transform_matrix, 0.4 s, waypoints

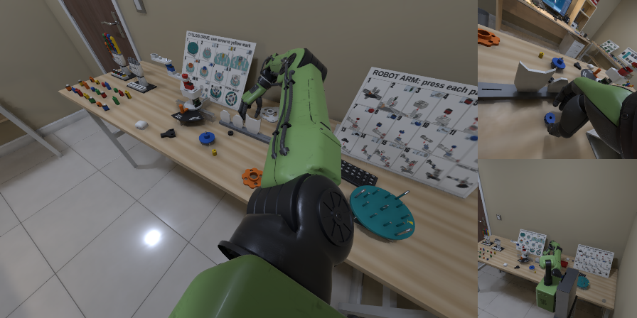R 376 -624 37, -2 2 -100, 61 79 0, 36, tips 15 21 124, 23 72 125, 6 72 125, -10 40 67. Base. Head -58 50. Camera 91 -66 475, 34 -54 -77, -85 -53 0
matrix: -0.794 0.608 -0.022 0.376 0.607 0.794 0.022 -0.624 0.031 0.005 -1.000 0.037; gripper: 0.036; thumb: 0.015 0.021 0.124; index: 0.023 0.072 0.125; middle: 0.006 0.072 0.125; ring: -0.010 0.040 0.067
base: 0.000 0.000 0.000
head: -1.011 0.873

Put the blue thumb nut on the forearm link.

matrix: -0.799 0.601 -0.007 0.373 0.601 0.799 0.007 -0.623 0.010 0.002 -1.000 0.015; middle: 0.006 0.073 0.125
